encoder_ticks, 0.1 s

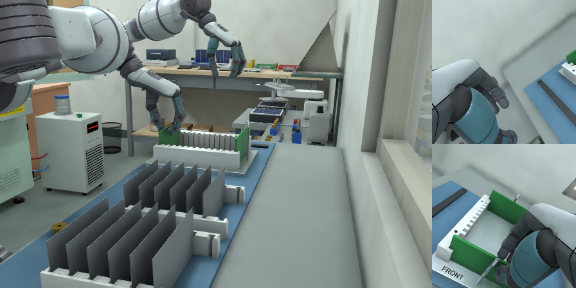R joints 144 24 -95 120 -116 91 -72, 664 87 102, 8 7 -99, 98 -17 7, 11, tips 21 42 153, 28 73 154, 6 74 155. L joints 151 65 -95 94 92 -71 16, 799 390 225, -1 0 -100, -97 26 1, 41, tips 22 -27 153, 30 -89 155, 6 -88 155. Torso joints 280. Base. Camera 885 -949 351, -8 96 -27, 100 9 2
3682,2318,968,3414,733,3088,1225,11,21,42,153,28,73,154,6,74,155,3770,2783,965,3123,3098,1237,2234,41,22,-27,153,30,-89,155,6,-88,155,280,0,0,2048

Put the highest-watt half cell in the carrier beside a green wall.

3682,2318,969,3414,733,3088,1224,12,21,41,153,29,74,154,6,74,155,3770,2783,965,3123,3097,1237,2234,41,22,-27,153,30,-89,155,6,-89,155,280,0,0,2048
